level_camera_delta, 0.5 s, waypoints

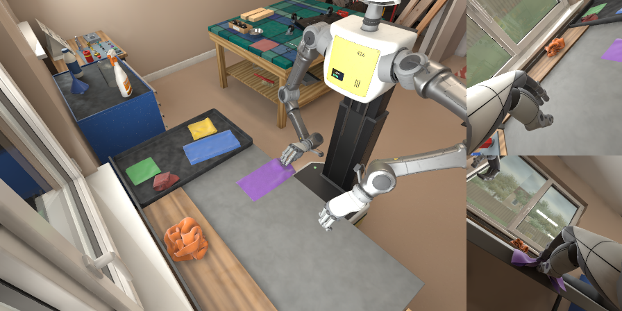R 199 1049 944, -69 50 -52, -40 -87 -30, 0, tips 17 41 135, 25 55 136, 7 55 136, -11 51 131. L 287 860 499, 0 100 0, 96 0 29, 30, tips 15 -28 135, 24 -74 136, 6 -74 135, -11 -74 132. Base. Camera 1061, -5 72 70, 100 7 0

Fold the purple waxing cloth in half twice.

R499473499506499492500t502519493i497490496m499496498r500500500 L500500500t500500500r500501500 B500500500
